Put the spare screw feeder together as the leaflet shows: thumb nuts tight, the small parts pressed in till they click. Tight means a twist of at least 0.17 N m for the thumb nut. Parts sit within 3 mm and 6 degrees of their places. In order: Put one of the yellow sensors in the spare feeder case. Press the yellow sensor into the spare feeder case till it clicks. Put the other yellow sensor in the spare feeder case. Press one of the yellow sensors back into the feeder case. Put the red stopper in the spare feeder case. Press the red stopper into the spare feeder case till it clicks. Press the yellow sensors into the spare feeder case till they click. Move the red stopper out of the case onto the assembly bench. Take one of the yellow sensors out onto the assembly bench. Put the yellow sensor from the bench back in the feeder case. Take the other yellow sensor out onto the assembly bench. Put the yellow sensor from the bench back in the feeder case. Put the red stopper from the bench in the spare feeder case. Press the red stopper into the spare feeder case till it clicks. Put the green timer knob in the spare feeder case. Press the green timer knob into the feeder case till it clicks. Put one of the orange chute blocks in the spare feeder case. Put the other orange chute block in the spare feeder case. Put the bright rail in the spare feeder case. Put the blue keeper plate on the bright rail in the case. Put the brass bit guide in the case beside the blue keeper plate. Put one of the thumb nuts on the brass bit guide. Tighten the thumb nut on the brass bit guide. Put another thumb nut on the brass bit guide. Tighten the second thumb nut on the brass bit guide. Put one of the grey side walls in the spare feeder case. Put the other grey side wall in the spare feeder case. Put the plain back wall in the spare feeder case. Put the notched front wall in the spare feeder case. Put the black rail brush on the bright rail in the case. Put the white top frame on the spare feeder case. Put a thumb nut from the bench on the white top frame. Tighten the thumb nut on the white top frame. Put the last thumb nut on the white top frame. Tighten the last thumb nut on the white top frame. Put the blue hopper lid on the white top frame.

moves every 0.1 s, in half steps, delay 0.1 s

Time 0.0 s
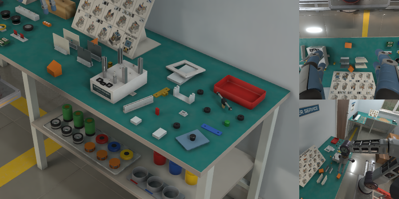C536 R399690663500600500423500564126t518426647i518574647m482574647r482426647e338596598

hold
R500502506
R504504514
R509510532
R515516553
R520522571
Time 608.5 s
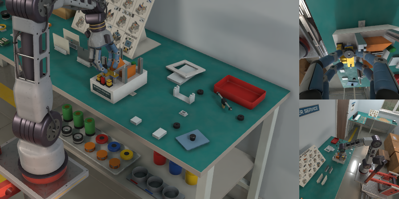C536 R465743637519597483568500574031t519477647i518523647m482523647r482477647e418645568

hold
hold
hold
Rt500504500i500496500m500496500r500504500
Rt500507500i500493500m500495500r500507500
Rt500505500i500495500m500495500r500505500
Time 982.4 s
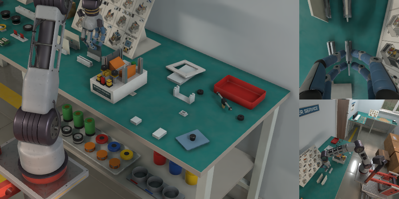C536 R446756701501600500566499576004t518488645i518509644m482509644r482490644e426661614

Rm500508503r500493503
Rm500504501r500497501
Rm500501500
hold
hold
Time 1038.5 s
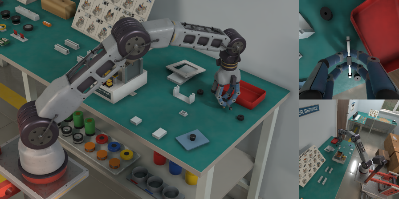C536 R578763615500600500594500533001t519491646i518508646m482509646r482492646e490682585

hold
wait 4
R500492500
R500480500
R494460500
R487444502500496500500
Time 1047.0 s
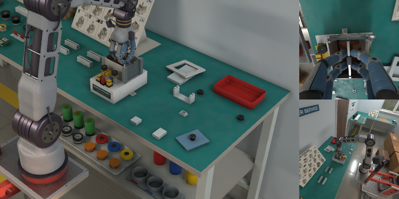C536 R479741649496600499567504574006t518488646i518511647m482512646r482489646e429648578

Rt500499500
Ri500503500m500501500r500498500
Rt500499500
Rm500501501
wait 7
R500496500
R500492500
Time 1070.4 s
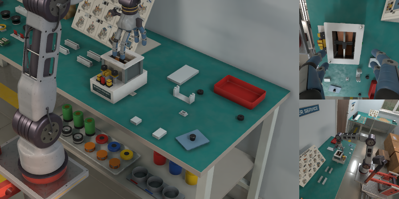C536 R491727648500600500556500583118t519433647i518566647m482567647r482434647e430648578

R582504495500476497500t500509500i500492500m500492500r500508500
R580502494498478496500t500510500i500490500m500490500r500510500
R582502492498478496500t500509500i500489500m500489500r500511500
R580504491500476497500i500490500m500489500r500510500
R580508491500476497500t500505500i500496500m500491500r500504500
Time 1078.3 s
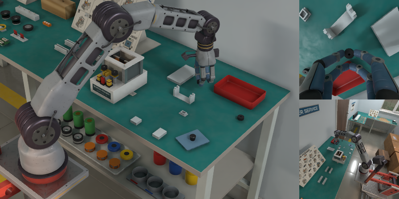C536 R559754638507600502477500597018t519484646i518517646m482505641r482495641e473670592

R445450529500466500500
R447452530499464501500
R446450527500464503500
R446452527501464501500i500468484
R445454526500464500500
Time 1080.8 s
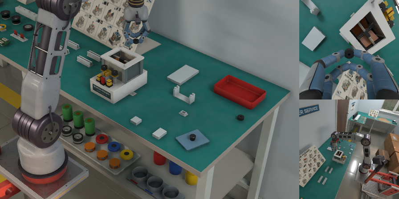C536 R489726666499600507402500479018t519484646i518517646m482505641r482495641e434650586

R442500518500466503500
R446514519500470503500
R454524518500474500500
R464522513500480500500
R476516508500488500500
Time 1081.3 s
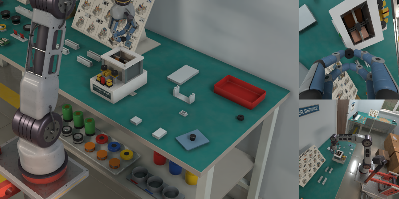C536 R476728671497600506411500454018t519484646i518517646m482505641r482495641e430650587

R489508504
R496502502500498500500
R500500500
hold
hold
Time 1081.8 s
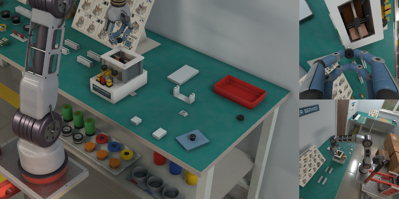C536 R474729671496600506413499450018t519484646i518517646m482505641r482495641e430650587

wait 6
R501502501
R503504500
R503506500
R503506500
R501508499
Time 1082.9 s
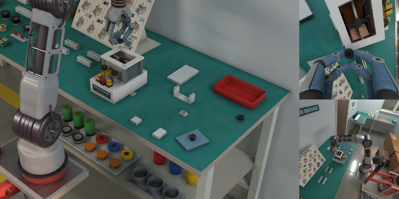C536 R474730671496600506413500450018t519484646i518517646m482505641r482495641e430650587

R501506499
R500504500
hold
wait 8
Rt500521491i500467483
R501502499
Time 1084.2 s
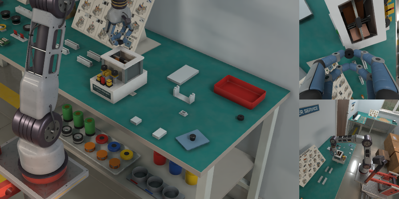C536 R474731671496600506413499450018t519484646i518517646m482505641r482495641e431650588

R500504497
R500506497
R500506500
hold
R501504501
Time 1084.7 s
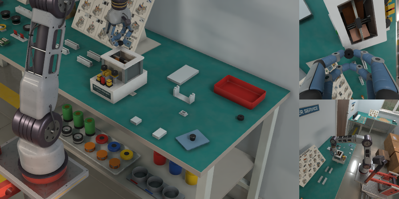C536 R474732671496600506413499450018t519483646i518517646m482505641r482495641e431650588

hold
hold
hold
hold
hold
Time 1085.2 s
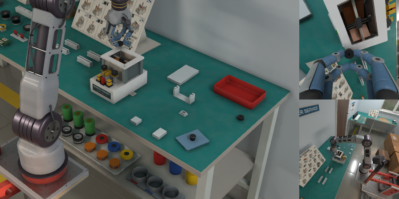C536 R474733671496600506413499450018t519483646i518517646m482505641r482495641e431650588

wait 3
R500502500
hold
hold
R500502500
hold
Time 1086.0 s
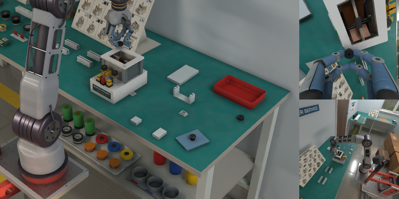C536 R474733671496600506413499450018t519483646i518517646m482505641r482495641e431650588

R500504500
hold
R500502500
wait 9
R500502500
hold
hold
R500504500
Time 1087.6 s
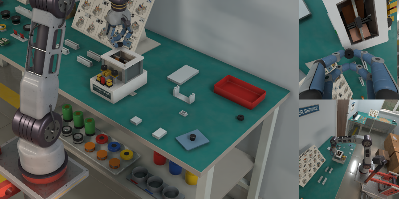C536 R474734671496600506413500450018t519483646i518517646m482505641r482495641e431650588

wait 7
R501502501500506500500
R501502501500512500500
R501504501500524500500
R503504503501534501500
R504504504501540501500
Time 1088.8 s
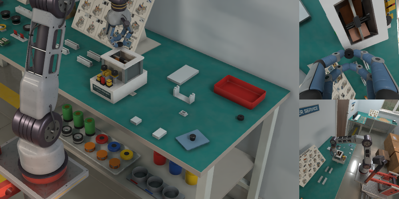C536 R475734671497600506408500460018t519483646i518517646m482505641r482495641e431650588

R506504502500542500500
R506504502500544500500
R506504502500544500500
R506504502500544500500
R504504501500544500500
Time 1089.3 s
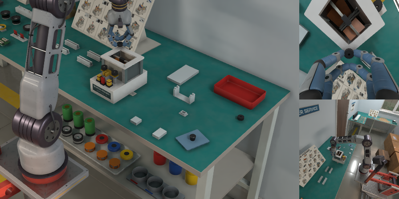C536 R476734672499600507400500495018t519483646i518517646m482505641r482495641e431650588

R506504500500544500500i501468484
R506504500501544501500
R506504500501542501500
R506504500500544500500
R506504500500544500500
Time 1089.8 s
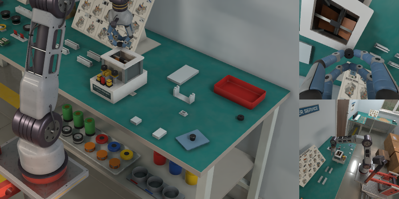C536 R478734672502600507405499531018t519483646i518517646m482505641r482495641e431650588

R507504498500544500500
R505502497501544499500
R505502497501544499500
R505502497500544500500
R507502498500544500500
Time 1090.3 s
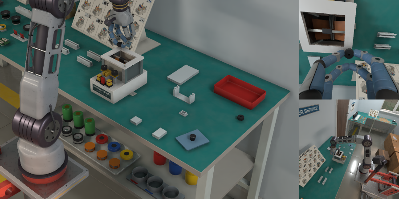C536 R479734671504600506423500564018t519483646i518517646m482505641r482495641e430650587

R505502497500544500500
R505502497500542500500
R504502496500542500500
R504504496500544500500
R504504496501544499500
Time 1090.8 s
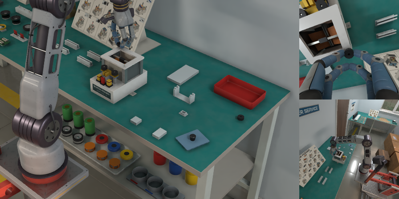C536 R480734670506600503451500587018t519483646i518517646m482505641r482495641e431650588

R504504496501544499500
R504502496500544500500
R504502496500544500500
R502504494500542500500
R502502494501542499500
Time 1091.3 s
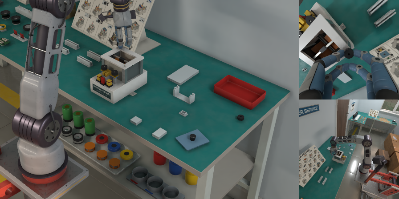C536 R480734668507600501487500599018t519483646i518517646m482505641r482495641e430650587

R501502496500544500500
R500502494500544500500
R500502494500544500500
R500502494500544500500
R500502494500542500500
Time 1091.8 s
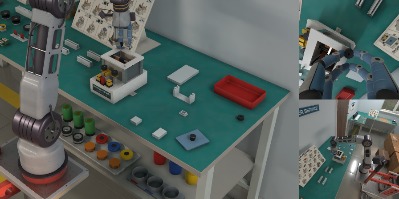C536 R480734667506600499524500597018t519483646i518517646m482505641r482495641e430650587

R500502494500542500500
R498502496499544499500
R497504495499544499500
R497504495501544499500
R498502496501542499500t500522489i501469484
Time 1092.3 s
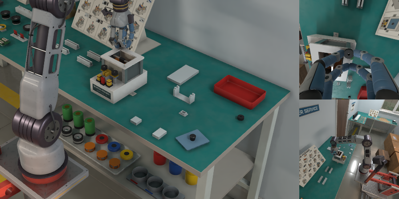C536 R480734665506600496557500582018t519483646i518517646m482505641r482495641e430650587

R498502496500542500500
R498504496500542500500
R497504495500544500500
R497502495500544500500
R496502496499544499500
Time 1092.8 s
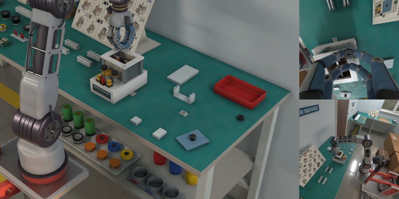C536 R479734664504600495583500556018t519483646i518517646m482505641r482495641e430650587

R496502499499544499500
R496504499500542500500
R493504499500542500500
R493502499500544500500i501470485
R493502499500544500500
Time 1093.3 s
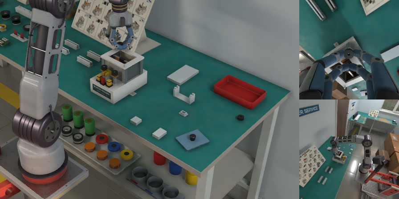C536 R477734663502600494597499522018t519483646i518517646m482505641r482495641e430650587

R493502499500544500500
R493502499500542500500
R494502500499542501500
R494502500499542501500
R494502500500544500500
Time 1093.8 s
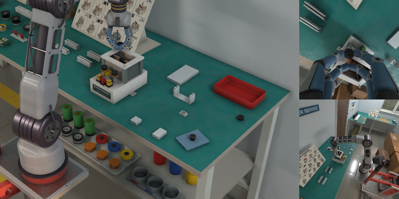C536 R476734663499600493599500485018t519483646i518517646m482505641r482495641e430650588

R493502502500544500500
R493502502500542500500
R493502502500542500500
R493502502500542500500
R495502503499544501500
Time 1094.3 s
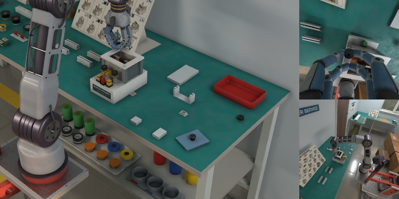C536 R474734664497600494587500450018t519483646i518517646m482505641r482495641e430650587

R495502503499542501500i501469485
R495502503500542500500i501469485
R496502504500542500500i501469485
R496502504500544500500i501469484
R498504506499544501500
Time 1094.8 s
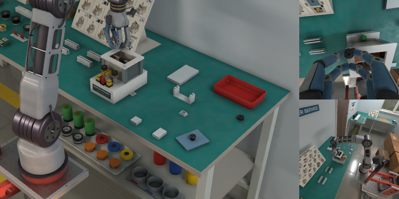C536 R473734665495600496563500422018t519483646i518517646m482505641r482495641e430650588

R495502506500542500500
R498502506500542500500
R498502506500542500500
R498502506499542501500
R498502506500542500500
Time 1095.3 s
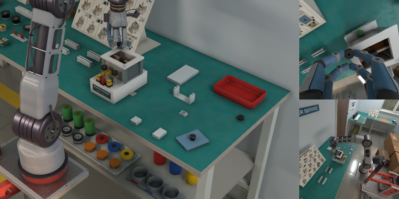C536 R472734666494600498531500405018t519483646i518517646m482505641r482495641e431650588

R499502507500544500500
R500502506500542500500
R500502506500542500500
R500502506500538500500
R499502504500530500500
